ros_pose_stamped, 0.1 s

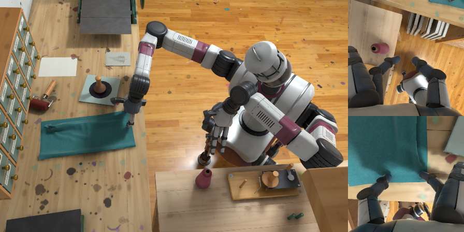R 631 -446 18, 19 -15 -97, -62 -78 0, 61, tips 0 -42 144, 23 100 131, 0 37 145, -23 101 131. L 551 -90 203, 30 -22 -93, -57 -82 0, 24, tips 0 22 145, 23 -101 130, 0 -20 147, -23 -100 131. Camera 1161 106 1189, -48 -28 -83, -62 78 10
right_pose: {position: {x: 0.6306, y: -0.4461, z: 0.0179}, orientation: {x: 0.938, y: -0.326, z: 0.115, w: 0.040}}
right_gripper: {position: 0.0610}
right_thumb: {thumb_x: 0.0000, thumb_y: -0.0416, thumb_z: 0.1444}
right_index: {index_x: 0.0230, index_y: 0.1003, index_z: 0.1313}
right_middle: {middle_x: 0.0000, middle_y: 0.0371, middle_z: 0.1454}
right_ring: {ring_x: -0.0230, ring_y: 0.1008, ring_z: 0.1309}
left_pose: {position: {x: 0.5506, y: -0.0902, z: 0.2027}, orientation: {x: 0.936, y: -0.295, z: 0.181, w: 0.058}}
left_gripper: {position: 0.0239}
left_thumb: {thumb_x: 0.0000, thumb_y: 0.0216, thumb_z: 0.1448}
left_index: {index_x: 0.0230, index_y: -0.1012, index_z: 0.1305}
left_middle: {middle_x: 0.0000, middle_y: -0.0201, middle_z: 0.1466}
left_ring: {ring_x: -0.0230, ring_y: -0.1001, ring_z: 0.1315}

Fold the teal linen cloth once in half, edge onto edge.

right_pose: {position: {x: 0.6285, y: -0.4492, z: 0.0164}, orientation: {x: 0.938, y: -0.326, z: 0.114, w: 0.040}}
right_gripper: {position: 0.0489}
right_thumb: {thumb_x: 0.0000, thumb_y: -0.0320, thumb_z: 0.1429}
right_index: {index_x: 0.0230, index_y: 0.1008, index_z: 0.1303}
right_middle: {middle_x: 0.0000, middle_y: 0.0241, middle_z: 0.1435}
right_ring: {ring_x: -0.0230, ring_y: 0.1013, ring_z: 0.1309}
left_pose: {position: {x: 0.5507, y: -0.0904, z: 0.2028}, orientation: {x: 0.936, y: -0.295, z: 0.181, w: 0.058}}
left_gripper: {position: 0.0241}
left_thumb: {thumb_x: 0.0000, thumb_y: 0.0223, thumb_z: 0.1447}
left_index: {index_x: 0.0230, index_y: -0.1030, index_z: 0.1293}
left_middle: {middle_x: 0.0000, middle_y: -0.0203, middle_z: 0.1468}
left_ring: {ring_x: -0.0230, ring_y: -0.1034, ring_z: 0.1282}
